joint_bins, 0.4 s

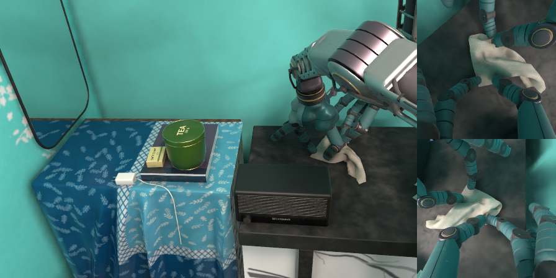R joints 69 36 -22 108 65 46 -54, 238 -743 980, 48 15 -86, 7 -99 -13, 0, tips 0 -15 232, 37 124 232, 0 12 234, -37 131 229. L joints -52 97 25 47 -29 54 37, 333 -659 967, -17 -18 -97, -79 61 3, 27, tips 0 29 232, 37 -164 207, 0 -26 234, -37 -164 207. Torso joints 305. Camera 445 443 1770, 20 -81 -56, -98 -17 -10

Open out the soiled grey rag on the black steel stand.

128 128 128 128 128 128 128 0 128 128 128 128 128 128 128 128 128 128 128 128 128 128 128 128 128 128 128 16 128 125 128 128 128 128 128 131 128 128 128 128 128
